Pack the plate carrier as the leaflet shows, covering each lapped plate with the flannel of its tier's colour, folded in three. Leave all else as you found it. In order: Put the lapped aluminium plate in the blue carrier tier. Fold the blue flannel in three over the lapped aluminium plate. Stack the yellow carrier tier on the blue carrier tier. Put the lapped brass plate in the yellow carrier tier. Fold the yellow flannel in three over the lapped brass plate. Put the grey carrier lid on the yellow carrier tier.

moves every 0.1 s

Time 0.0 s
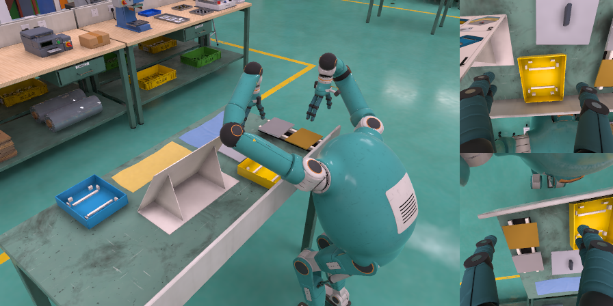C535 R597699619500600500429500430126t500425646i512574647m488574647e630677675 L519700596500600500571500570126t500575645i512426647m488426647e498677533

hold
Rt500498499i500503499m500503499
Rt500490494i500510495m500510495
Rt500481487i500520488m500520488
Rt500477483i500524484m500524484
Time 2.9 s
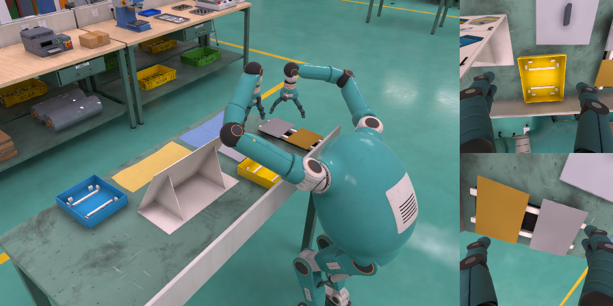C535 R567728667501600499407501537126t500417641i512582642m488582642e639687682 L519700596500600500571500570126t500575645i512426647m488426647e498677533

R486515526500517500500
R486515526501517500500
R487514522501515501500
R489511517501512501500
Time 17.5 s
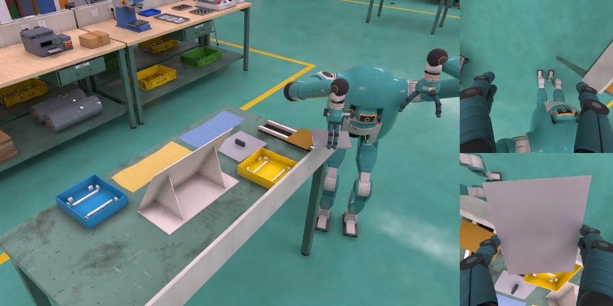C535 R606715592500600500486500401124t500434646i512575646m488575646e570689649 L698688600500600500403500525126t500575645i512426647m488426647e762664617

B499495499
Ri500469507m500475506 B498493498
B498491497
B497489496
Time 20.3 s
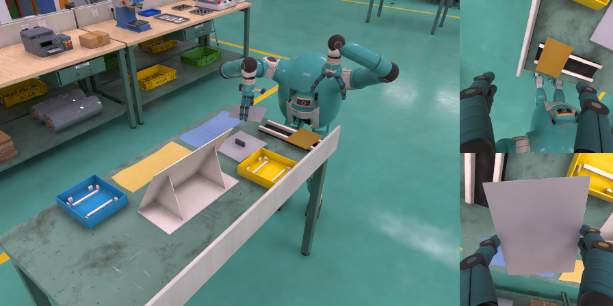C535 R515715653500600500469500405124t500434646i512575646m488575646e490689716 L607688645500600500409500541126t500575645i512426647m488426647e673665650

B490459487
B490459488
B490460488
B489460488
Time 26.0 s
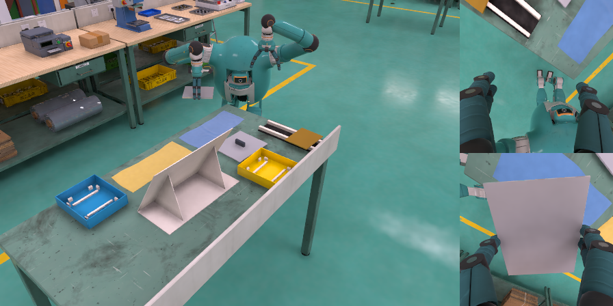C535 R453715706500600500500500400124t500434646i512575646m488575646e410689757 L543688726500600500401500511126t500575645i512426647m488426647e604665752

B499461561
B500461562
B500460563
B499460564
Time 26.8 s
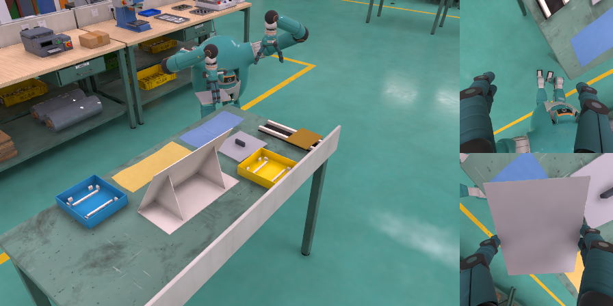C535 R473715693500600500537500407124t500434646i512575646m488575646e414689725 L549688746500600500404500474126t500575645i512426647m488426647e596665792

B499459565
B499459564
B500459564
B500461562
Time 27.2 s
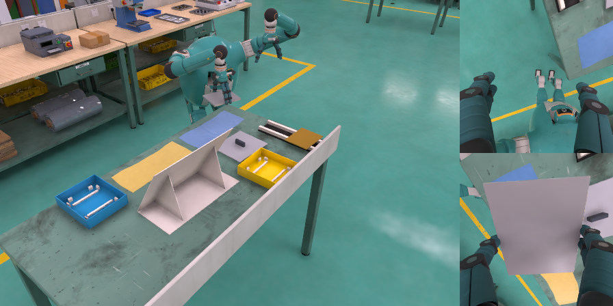C535 R485715690500600500554500416124t500434646i512575646m488575646e420689710 L549688757500600500411500455126t500575645i512426647m488426647e586665811

B499462561
B499463560
B499463559
B499464557
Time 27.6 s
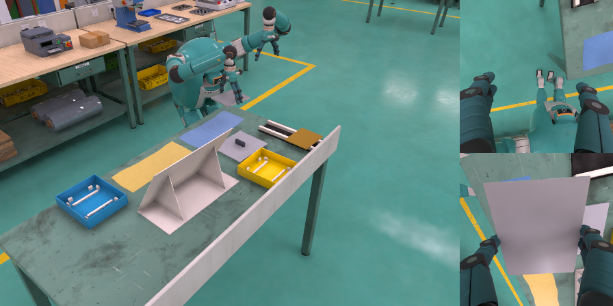C535 R496715689500600500568500427124t500434646i512575646m488575646e429689698 L547688766500600500420500440126t500575645i512426647m488426647e574665827

B499465556
B499466553
B499468550
B499469548
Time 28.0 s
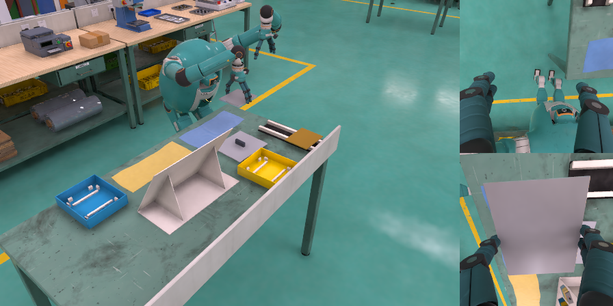C535 R506715690500600500579500439124t500434646i512575646m488575646e439689688 L544688774500600500431500428126t500575645i512426647m488426647e561665838

B499472545
B499473543
B500475540
B500477537
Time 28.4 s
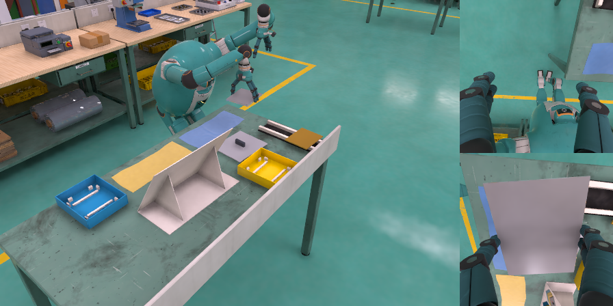C535 R514715692500600500586500450124t500434646i512575646m488575646e447689681 L541688781500600500440500420126t500575645i512426647m488426647e549665846

B499479533
B499481530
B499483527
B499486523
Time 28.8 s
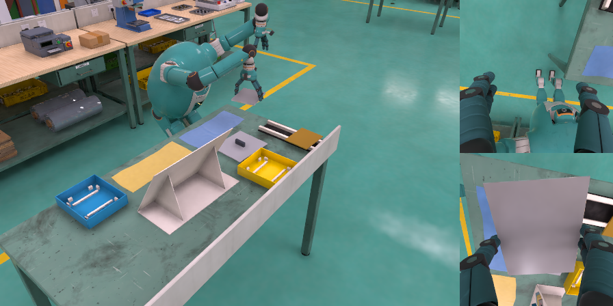C535 R519715694500600500591500458124t500434646i512575646m488575646e454689677 L538688785500600500448500414126t500575645i512426647m488426647e540664851

B499488520
Ri500468507m500478506 B499490516
B499492512
B500494508
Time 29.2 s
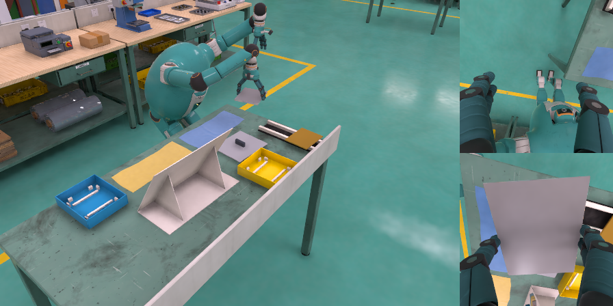C535 R522715695500600500593500462124t500434646i512575646m488575646e458689675 L536688787500600500452500412126t500575645i512426647m488426647e535665853

B500497505
B500498502
B500497499
B500494498
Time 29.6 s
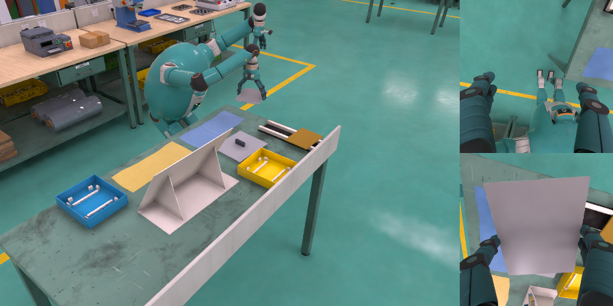C535 R522715695500600500593500463124t500434646i512575646m488575646e458689674 L536688787500600500453500412126t500575645i512426647m488426647e534664853

B500489497
B500484496
B500481494
B500478493
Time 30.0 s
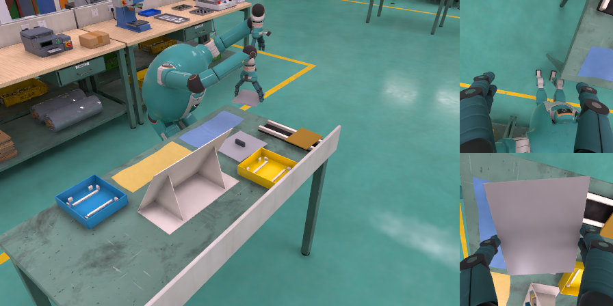C535 R518715689500600500593500462124t500434646i512575646m488575646e454689668 L533688780500600500452500412126t500575645i512426647m488426647e532665846

B500474492
B500471491
B500469491
B500467490
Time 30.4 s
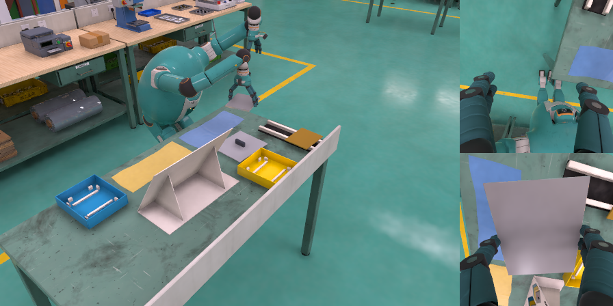C535 R510715675500600500591500460124t500434646i512575646m488575646e445689657 L527688766500600500450500413126t500575645i512426647m488426647e528665832

B500465489
B500463488
B501462488
B501461488
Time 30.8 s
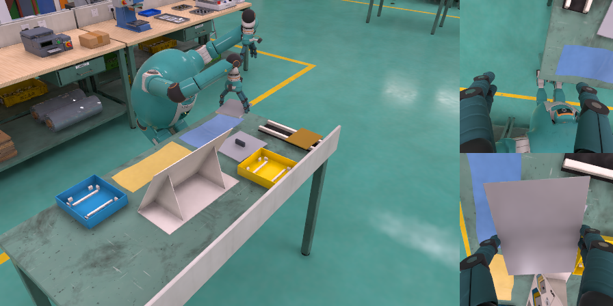C535 R498715659500600500590500457124t500434646i512575646m488575646e433689642 L518688749500600500447500415126t500575645i512426647m488426647e521664815

B500461489
B500461489
B500462488
B500463488
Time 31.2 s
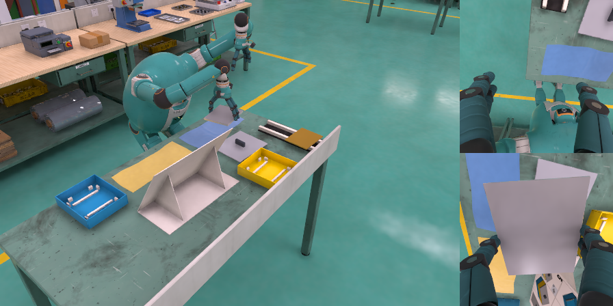C535 R485715641500600500588500453124t500434646i512575646m488575646e419689627 L508688730500600500444500417126t500575645i512426647m488426647e514664796

B500465489
B500467490
B500469491
B500471491
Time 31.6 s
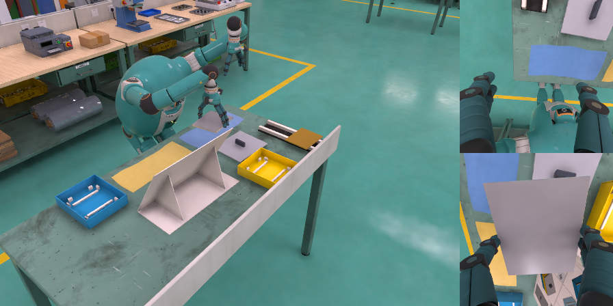C535 R473715626500600500587500451124t500434646i512575646m488575646e407689614 L499688715500600500441500419126t500575645i512426647m488426647e507664781

B500474492
B500477493
B500481494
B500485495
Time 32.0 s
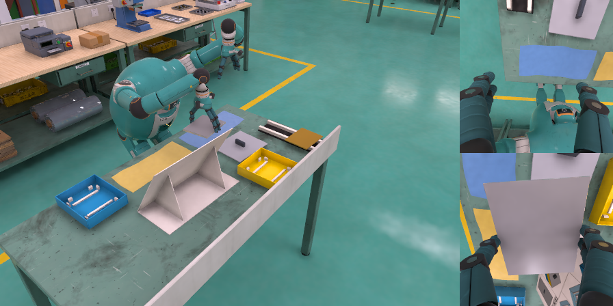C535 R465715616500600500586500449124t500434646i512575646m488575646e398689606 L493688704500600500440500420126t500575645i512426647m488426647e502664770

B500489497
B500493498
B500496499
hold
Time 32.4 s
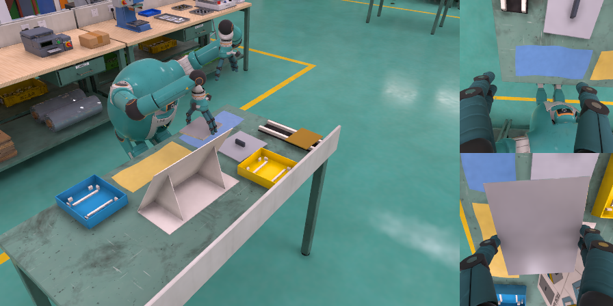C535 R462715613500600500586500448124t500434646i512575646m488575646e395689603 L490688701500600500439500421126t500575645i512426647m488426647e500664766

hold
R488500492500495500500e485496493
R474503482500490500500e468490488 Le500500501
R463504473500487500500e454485486
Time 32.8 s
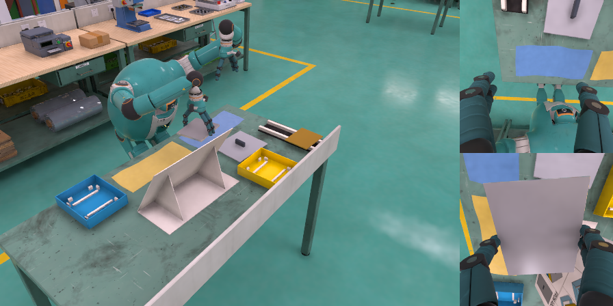C535 R457716609500600500589500454124t500434646i512575646m488575646e389687600 L491688701500600500439500421126t500575645i512426647m488426647e500664766

R458505469500485500500e450484488
R456505468500484500500e449490490
R457506469500483500500e453498492
R456508469500483500500e454504494
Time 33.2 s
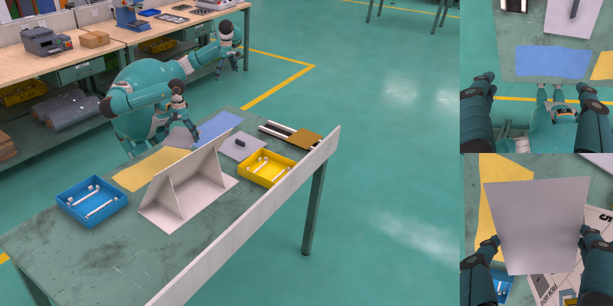C535 R439719596500600500597500477124t500434646i512575646m488575646e368683595 L490688701500600500439500421126t500575645i512426647m488426647e500664766

R457505469500484500500e457503497
R457505469500484500500e460501500
R458505470500483500500
R457506468500483501500
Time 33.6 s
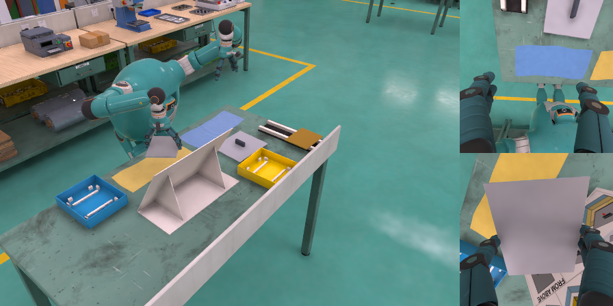C535 R420723583500600500600500501124t500434646i512575646m488575646e349685595 L490688701500600500439500421126t500575645i512426647m488426647e500665766

R458505467500484501500
R458505467500484500500
R458505467499483500500
R458504468499483500500
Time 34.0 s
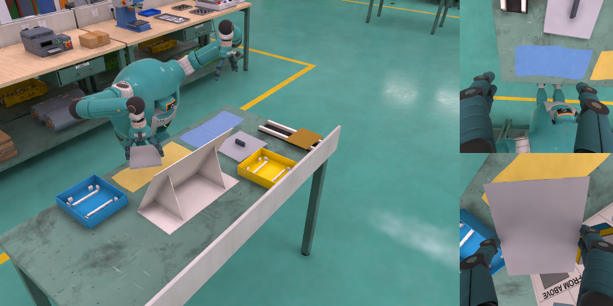C535 R402726568500600500597500526124t500434646i512575646m488575646e336685598 L490688701500600500439500421126t500575645i512426647m488426647e500664766

R457505470500484500500
R456505471500484500500m500479506
R456505470500483500500
R456505470499483501500
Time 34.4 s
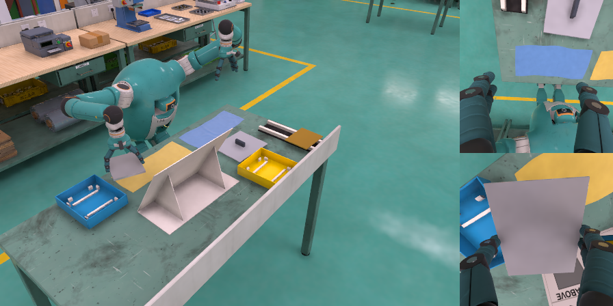C535 R384729555500600500588500548124t500434646i512575646m488575646e327685601 L490688701500600500439500421126t500575645i512426647m488426647e500664766

R456506469499483501500
R457506469500483500500
R458506470500484500500
R461509471499485500500
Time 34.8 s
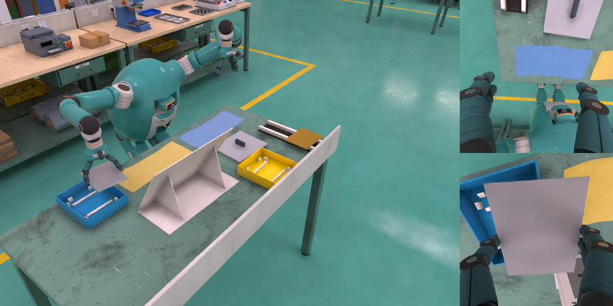C535 R365732542500600500573500568124t500434646i512575646m488575646e323685603 L490688701500600500439500421126t500575645i512426647m488426647e500664766

R466513474499487500500
R479520484500491501500
R493523494
R500516500
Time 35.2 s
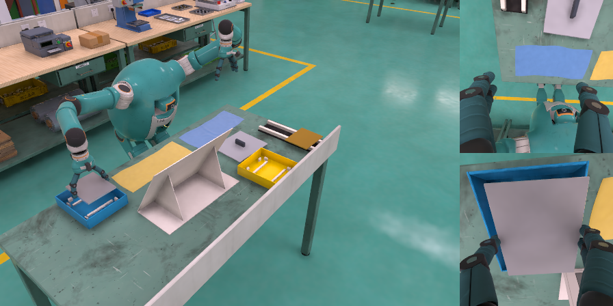C535 R355741534500600500563500578124t500434646i512575646m488575646e324686602 L490688701500600500439500421126t500575645i512426647m488426647e500664766

R501505501499500500500
hold
hold
hold
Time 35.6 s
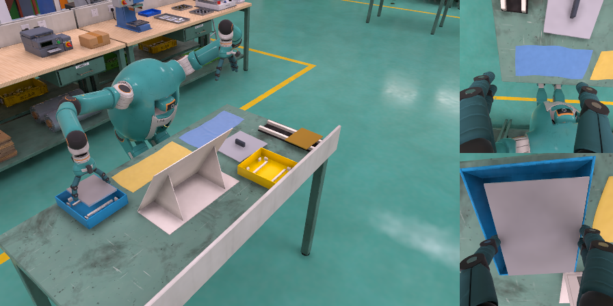C535 R355743534500600500563500578124t500434646i512575646m488575646e324686602 L490688701500600500439500421126t500575645i512426647m488426647e500664766

R499501496501500500500 L500485500e492486500
R497505493502499501500 L500474500e485475501
R497515493502499501500 L499483500e488481503
R498523496 L499503500
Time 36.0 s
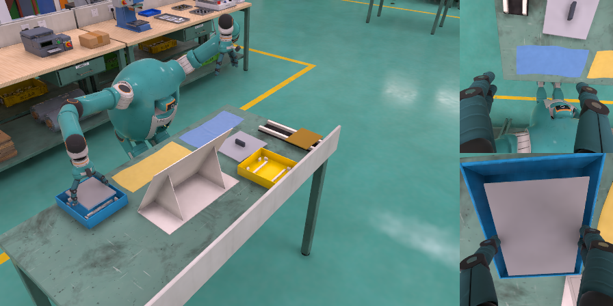C535 R354746532499600502563499578124t500434646i512575646m488575646e327689600 L490681700500600500439500421126t500575645i512426647m488426647e496658766

R500522498 L501513501
R500516500 L502514501
R500511501 L501512501
R500507500 L499509500
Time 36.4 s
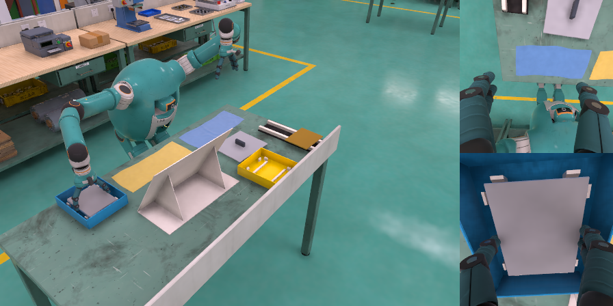C535 R354755531499600502562499578124t500434646i512575646m488575646e327690600 L491686701500600500439500421126t500575645i512426647m488426647e497660768

R500503500 L499505500
hold
R500500500
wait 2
R500502500t500519503i500484505m500490504 L500500500
Rt500501500i500500501m500500501
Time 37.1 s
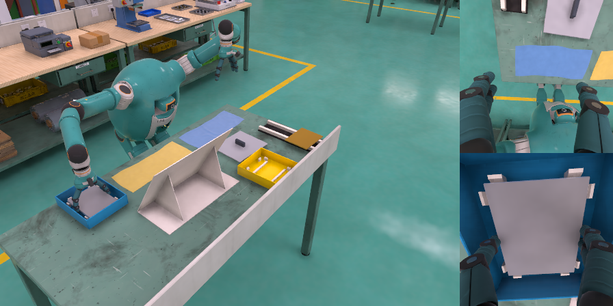C535 R354756531499600502562499578125t500434646i512575646m488576646e327691599 L490688701500600500439500421126t500575645i512426647m488426647e497660768

R500501500t500498500i500501499m500501499
Rt500497500i500502498m500502498
Rt500497501i500503498m500503498
R500500500500500500500t500489497i500508495m500508495
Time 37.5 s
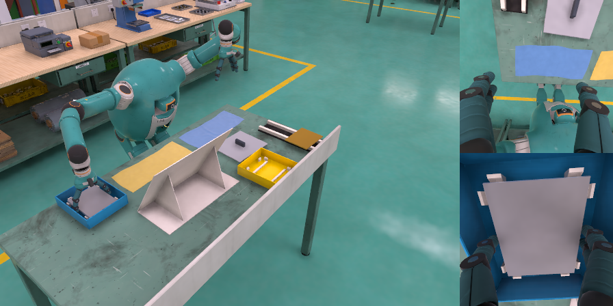C535 R354756531499600502562499578126t500430646i512578644m488579644e327691599 L490688701500600500439500421126t500575645i512426647m488426647e497660768

R500500500t500488496
Ri500503498m500502498
Ri500498501m500497501
Rt500496497m500497502
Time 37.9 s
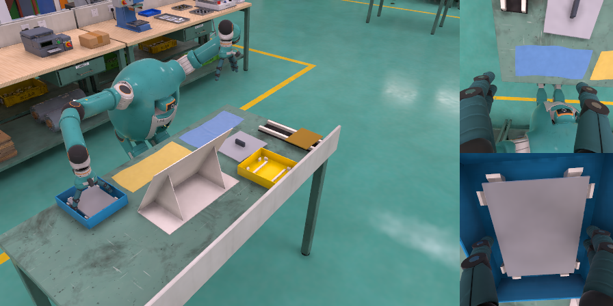C535 R355756532499600502562499578126t500421643i512584641m488583641e327691599 L490688701500600500439500421126t500575645i512426647m488426647e497660768

Rt500496497
Rt500495497
Rt500495497
Rt500494497
hold
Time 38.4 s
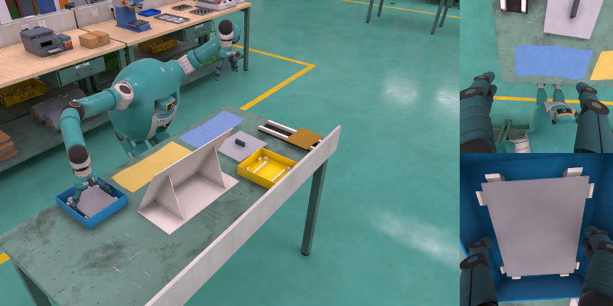C535 R355756532499600502562499578126t500420642i512581642m488581642e327691599 L490688701500600500439500421126t500575645i512426647m488426647e497660768

R499495499t500494497
R500487500t500494497
R500476500
R499466500
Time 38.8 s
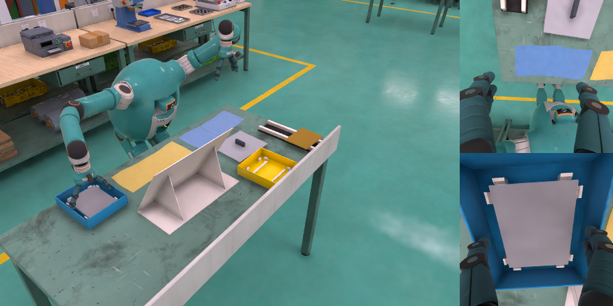C535 R355749532499600502562499578126t500418641i512581642m488581642e327690600 L490688701500600500439500421126t500575645i512426647m488426647e497660768

R498462499
R498464500
R499471500t500502501
R500478500t500504502
